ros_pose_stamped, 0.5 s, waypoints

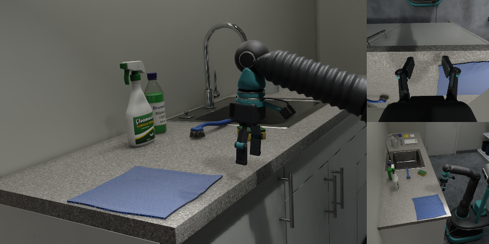R 377 36 961, 10 -1 -100, -2 100 -1, 65. Camera -111 993 1282, 56 -80 -21, -83 -56 -8
pose: {position: {x: 0.3771, y: 0.0362, z: 0.9612}, orientation: {x: -0.012, y: 0.999, z: -0.003, w: 0.049}}
gripper: {position: 0.0649}

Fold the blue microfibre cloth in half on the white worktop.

pose: {position: {x: 0.3908, y: 0.1573, z: 0.9615}, orientation: {x: -0.013, y: 0.999, z: 0.002, w: 0.052}}
gripper: {position: 0.0557}
